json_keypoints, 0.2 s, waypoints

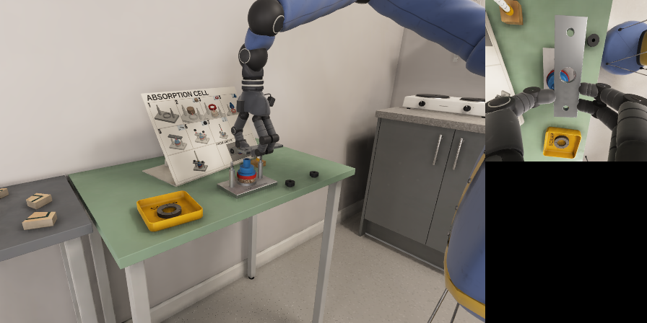R 669 28 111, -1 0 -100, -98 18 1, 33, tips 0 -28 157, 15 28 160, -15 28 159. Base. Camera 169 646 359, 62 -71 -33, -75 -66 1
{"arm": {"points": [670.3, 28.5, 231.3, 695.1, 23.6, 111.0, 642.8, 33.1, 111.6], "thumb": [0.0, -27.7, 157.5], "index": [15.2, 27.9, 159.8], "middle": [-15.2, 28.1, 159.3]}, "base": [0.0, 0.0, 0.000]}

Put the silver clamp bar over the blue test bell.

{"arm": {"points": [694.6, 60.0, 216.7, 713.5, 57.1, 96.6, 675.4, 64.0, 96.7], "thumb": [0.0, -7.6, 146.3], "index": [15.2, 9.6, 150.8], "middle": [-15.2, 9.9, 150.8]}, "base": [-0.1, 0.1, 0.000]}
